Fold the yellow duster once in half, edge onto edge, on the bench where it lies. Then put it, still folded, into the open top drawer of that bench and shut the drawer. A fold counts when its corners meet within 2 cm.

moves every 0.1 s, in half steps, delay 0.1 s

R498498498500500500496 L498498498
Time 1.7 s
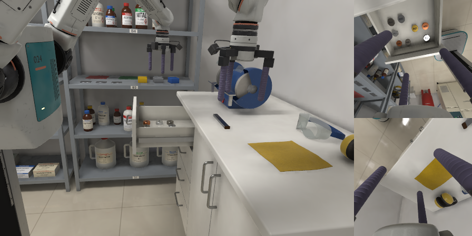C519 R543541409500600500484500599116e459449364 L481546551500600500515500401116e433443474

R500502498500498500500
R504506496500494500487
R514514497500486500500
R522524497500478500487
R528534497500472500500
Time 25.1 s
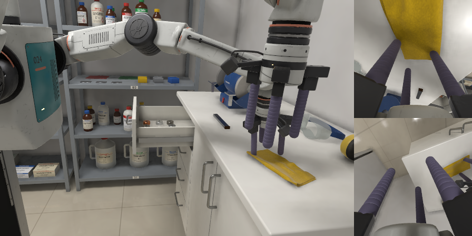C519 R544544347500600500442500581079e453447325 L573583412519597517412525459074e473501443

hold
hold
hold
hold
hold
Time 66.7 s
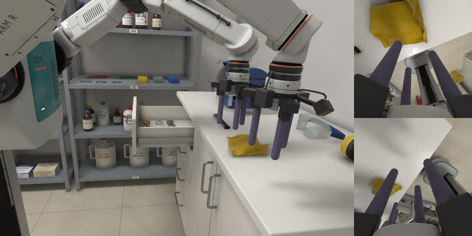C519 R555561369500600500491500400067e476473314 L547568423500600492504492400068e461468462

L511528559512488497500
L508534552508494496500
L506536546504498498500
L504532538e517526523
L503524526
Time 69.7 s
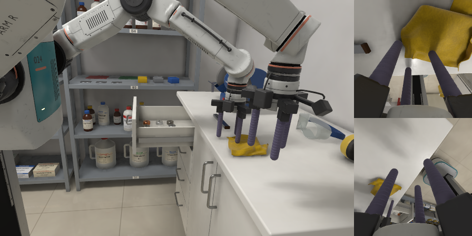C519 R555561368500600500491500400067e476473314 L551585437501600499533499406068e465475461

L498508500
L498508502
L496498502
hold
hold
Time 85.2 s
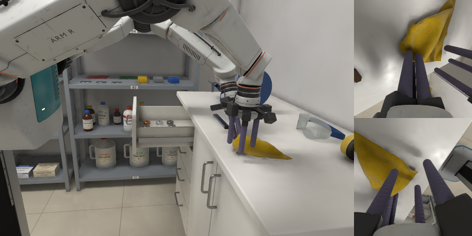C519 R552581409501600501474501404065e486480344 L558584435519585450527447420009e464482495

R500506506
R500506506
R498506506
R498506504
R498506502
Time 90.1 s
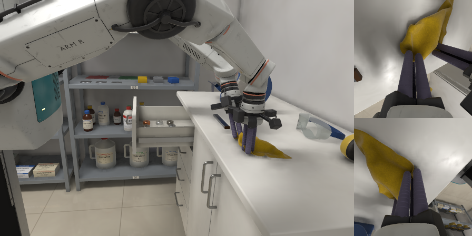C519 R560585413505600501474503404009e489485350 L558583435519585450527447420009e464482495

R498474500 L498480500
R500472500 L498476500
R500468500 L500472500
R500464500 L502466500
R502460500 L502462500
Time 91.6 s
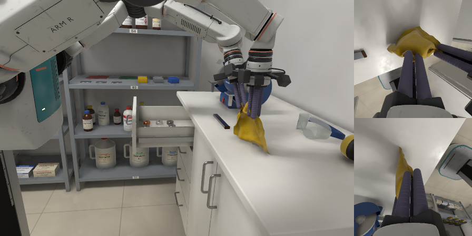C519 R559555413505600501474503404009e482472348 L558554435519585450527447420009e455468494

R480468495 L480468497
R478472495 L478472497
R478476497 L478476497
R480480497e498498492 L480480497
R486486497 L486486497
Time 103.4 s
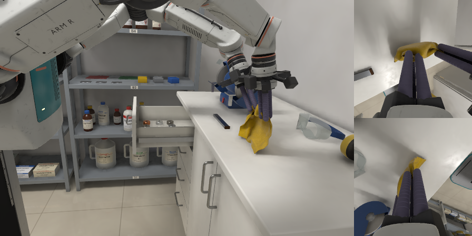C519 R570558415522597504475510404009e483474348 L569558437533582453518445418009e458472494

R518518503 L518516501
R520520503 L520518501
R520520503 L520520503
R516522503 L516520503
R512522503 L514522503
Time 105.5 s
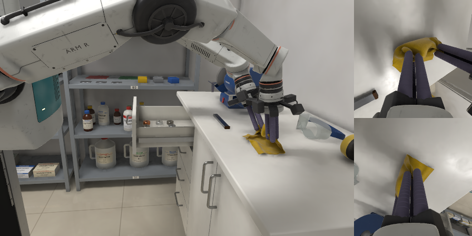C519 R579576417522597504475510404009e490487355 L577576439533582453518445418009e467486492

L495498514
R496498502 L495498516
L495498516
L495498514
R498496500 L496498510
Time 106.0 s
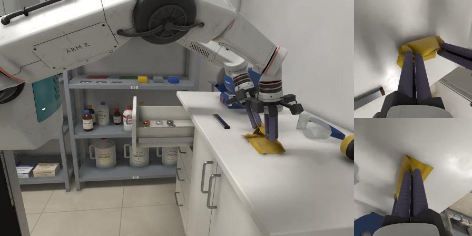C519 R579576417522597504475510404009e490487355 L577576443533582453518445418009e466487495

L496498506
R496498500
hold
hold
R498500500 L496498500
R498504500 L494502502
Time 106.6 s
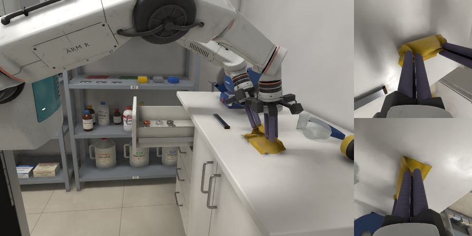C519 R579576418522597504475510404009e490487355 L577576444533582453518445418009e466486495

R498510502 L494506504
R498514504 L492508504
R498516506 L492510504
R496516504 L492510506
R496514504 L490510504
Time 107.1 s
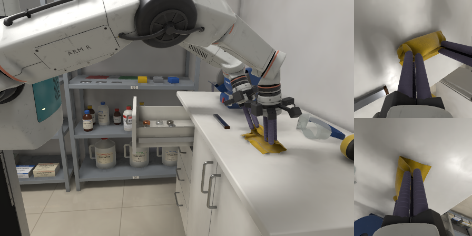C519 R579580419522597504475510404009e490489357 L575578445533582453518445418009e465487497

R498514504 L490510504
R498510504 L492508502
R496506502500500500511 L496504502
R492502498 L496500500
R488500495500500500520
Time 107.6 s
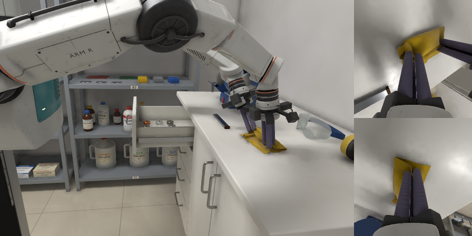C519 R579583420522597504475510404009e491491358 L574581446533582453518445418009e465487498

R488496495
R488496495500500500511
R488498495
R488498497500500500509
R490498498e502508494
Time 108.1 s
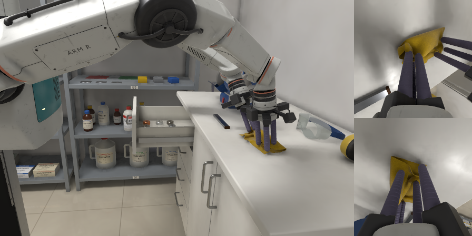C519 R576583419522597504475510404038e490489356 L574581446533582453518445418009e465487498

R490498496500500500510
R488498495
R490494498
R492490498
R494486498
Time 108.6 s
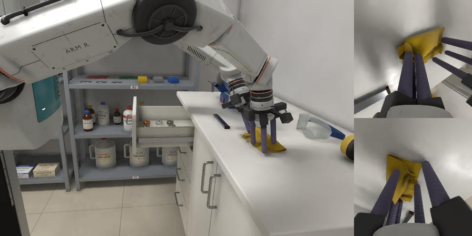C519 R574583419522597504475510404057e489487354 L574581446533582453518445418009e465487498

R494480498
R494474498
R494466492
R493462482
R491458470
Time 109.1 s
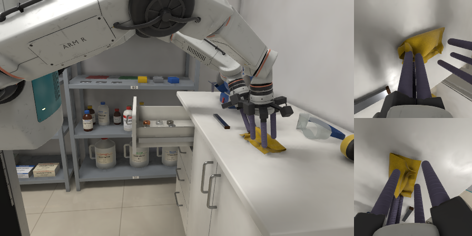C519 R573577418522597504475510404057e488484353 L574581446533582453518445418009e465487498

R492456462
R490454457
R492456460
R493468470 L498498500
R493480480
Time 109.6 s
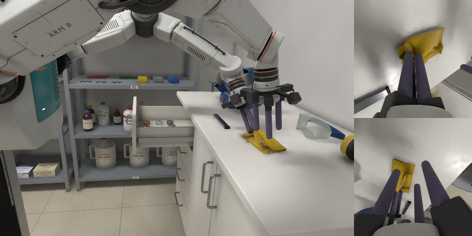C519 R571565407523597504475510404057e484475343 L574581446533582453518445418009e465487498

R496488490
R498494496
hold
hold
L498494496500500500513
L498492494500500500525
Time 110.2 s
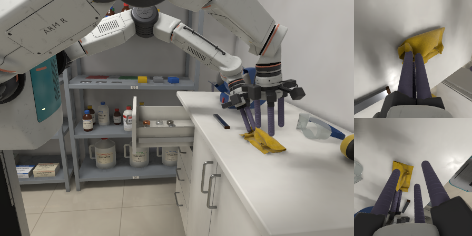C519 R571563405522597504475510404057e483474341 L574581446533582453518445418009e465487498

L498492492
L498492492500500500521
L500488492
L500486494
L498486498
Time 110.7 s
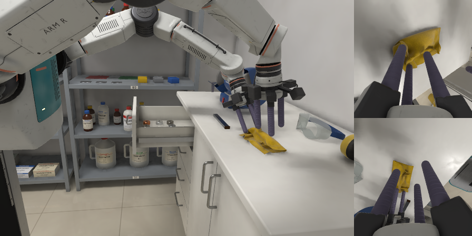C519 R571563405522597504475510404057e483474341 L574579444533582453518445418047e465486496

L496484502500500498509
L496478506
L496472508500500500508
L494474500
L492476492500500500507
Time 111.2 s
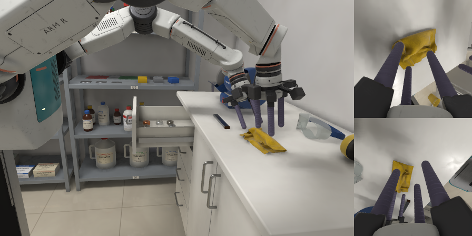C519 R571563405522597504475510404057e483474341 L574574445533581453518445418063e464484497

L489482477
L486486467500500500507e502498490
L486488465
L488486467
L489490473
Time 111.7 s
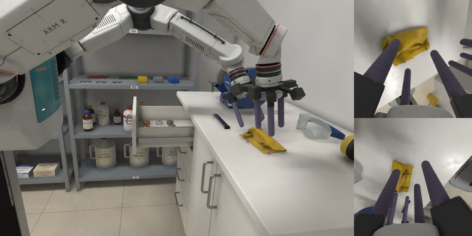C519 R571563405522597504475510404057e483474341 L572570439533581453518445418077e462480495

L491494482
L494496492
hold
hold
hold
R502502504504500500497 L496498500
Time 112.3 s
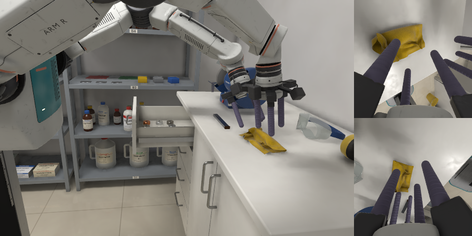C519 R571563405522597504475510404057e483474342 L570569435533582453518445418077e462478493

R507506512508500500500 L496500502500500500495
R517514523516500503500 L496504504
R523520531524500503481 L496508506500500500490
R526526533526500503500 L496508506
R528526535528500503489 L494508506500500500496
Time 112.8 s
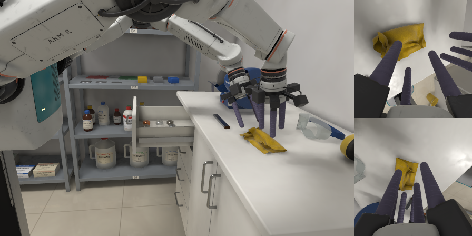C519 R574566410520597515474520405038e486480341 L570570436533581453518445419067e462478494

R528526537528500503500 L494508506
R528524537528500503494 L494508506
R526524535524500503500 L494508506
R523524529518500501500 L496508506500500500497
R517522525512500501500 L496510504
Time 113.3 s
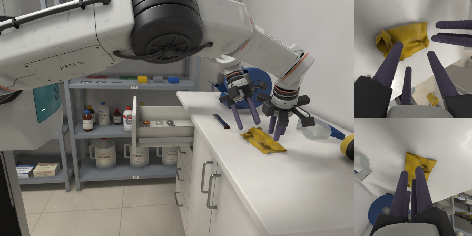C519 R583574420516591538473541413021e493496341 L569573437533582453518445418063e462479496

R513520521 L496512502
R509520516 L496512500
R507520512 L496510502
R504516508 L496508500
R500512502 L498508500
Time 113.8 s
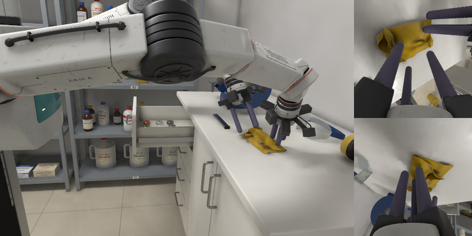C519 R588581426516589543473545415021e495505347 L569577438533582452518445418060e463481496

R498508500 L498506500
R498504500 L498502500
hold
hold
R496500500 L498502500
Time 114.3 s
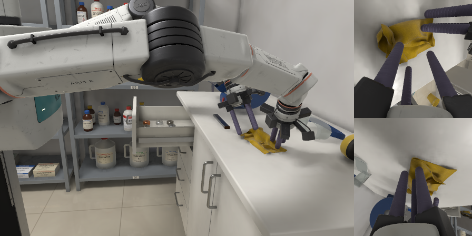C519 R588583426516589543473545415021e495506347 L569578438533582453518445419060e463482496

R496502500 L498506498
L496508500
L496508502
L496506508
L495502512
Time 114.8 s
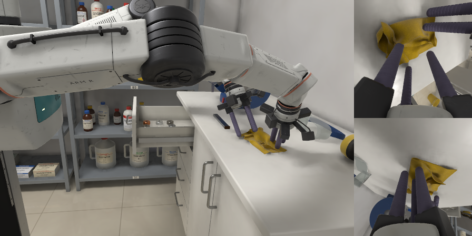C519 R588583426516589543473546415021e495506347 L568580439533581452518445419060e463483497

L495502518
L493502520
L493502520
L493500520
L493494516
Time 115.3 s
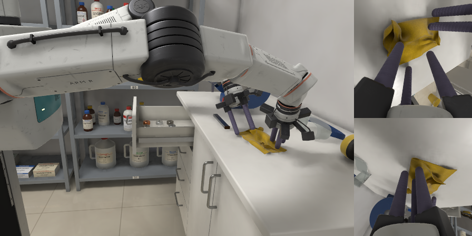C519 R588583426516589543473546415021e495506347 L568580443533581452518445419060e462483499

L496486508
L504474498
L510464490
L515462483
R496502498502500500500 L521464477
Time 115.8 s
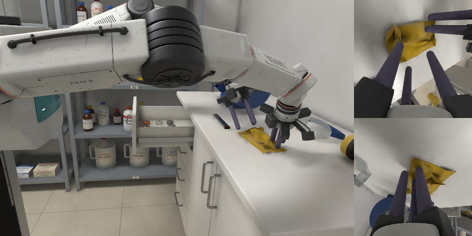C519 R588583426516589543473545415021e495506347 L570573443533581453518445418060e461480498

L527476473
L533490472
R498502500 L537498470
L535500470
L527498475
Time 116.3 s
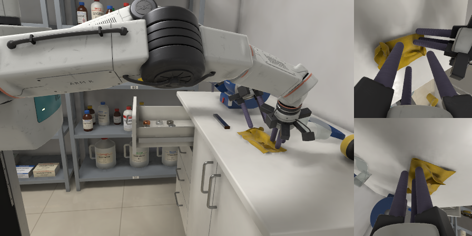C519 R588583426516589543473546416021e495506347 L579571435533582453518445418060e467486489

L519498485
L508498492
hold
L498498500
hold
hold
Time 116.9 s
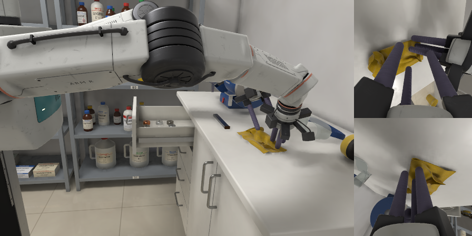C519 R588583426516589543473546416021e495506347 L582571433533582453518445418060e469488486

hold
hold
L498498502
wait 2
L498498500
hold
L498502500
L502508500
L506516500
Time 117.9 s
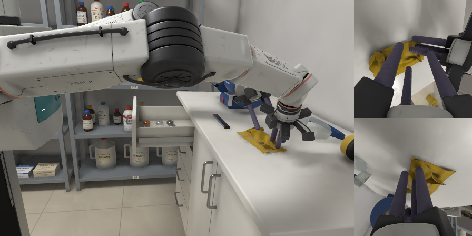C519 R588583426516589543473546416021e495506347 L582571433533582453518445418060e470489486

L508524500502500500500
L508526502
L504522504
L500518508
L497510514
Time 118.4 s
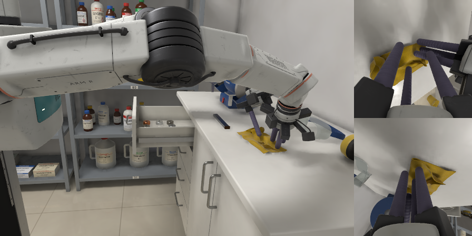C519 R588583426516589543473546416021e495506347 L585578433533582453518446418060e472494485

L495506518
L493502522
L491500526
L491498526
L493498528
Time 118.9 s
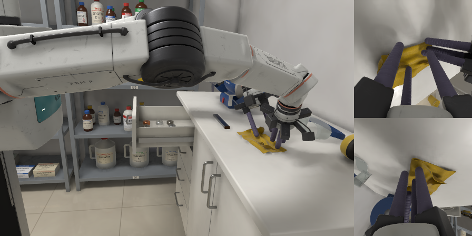C519 R588583426516589543473546416021e495506347 L584579439533582453518446418060e471494488

L493498528
L491498528
L491498530
L493498532
L493498530
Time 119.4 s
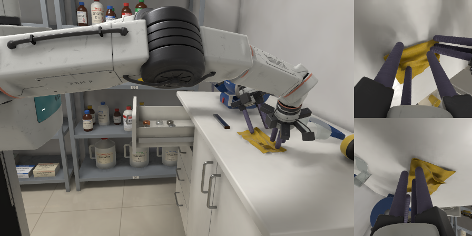C519 R588583426516589543473546416021e495506347 L582579447533582453518446418060e469493494

L491496530
L491496528
L491492522
L489484512
L490476496
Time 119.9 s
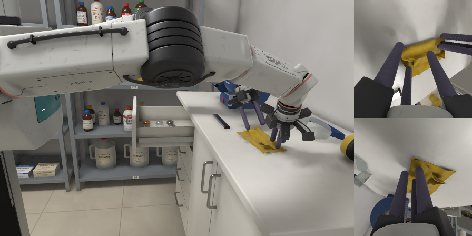C519 R588583426516589543473546416021e495506347 L580578455533582453518446418060e467491498

R496502498 L491472480
L492472466
L494472458
L496474460
L495482470
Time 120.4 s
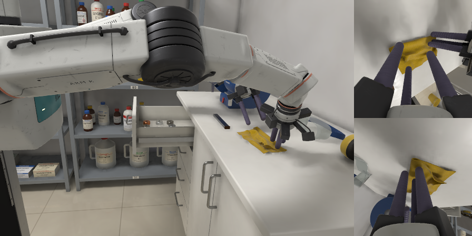C519 R588583426516589543473546416021e495506347 L579571447533582453518446418060e466486494

L497488482
hold
hold
L496498500
hold
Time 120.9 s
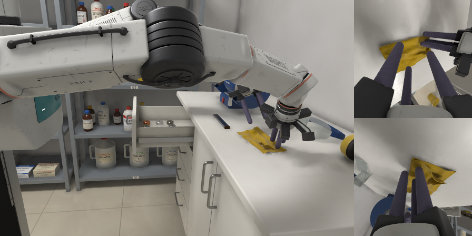C519 R588583426516589543473546416021e495506347 L579569444533582453518446418060e466485493

hold
L504504496
L510510494
L516520491498500500500
L523524487
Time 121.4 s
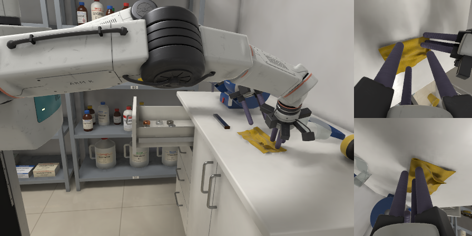C519 R588583426516589543473546416020e495506347 L580571443533582453518446418060e468488492

L523526487
L518522491
L508520494
L498516498
L490510500
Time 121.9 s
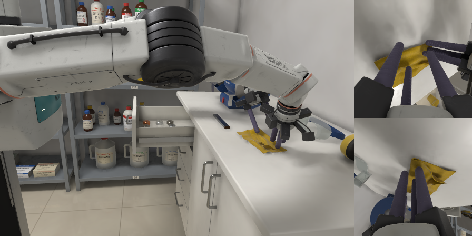C519 R588583426516589543473546416020e495506347 L585577441533582452518445418060e471495488

L484504501
L480500501
L476500501
L476498501
L476498503e493498518
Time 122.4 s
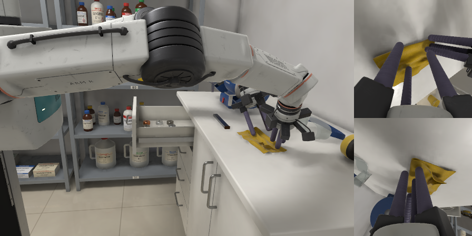C519 R588583426516589543473546416021e495506347 L581579441533582453518445418060e469491491

L474498503e493496518
L474498503
L472498501
L472500501
L472498501
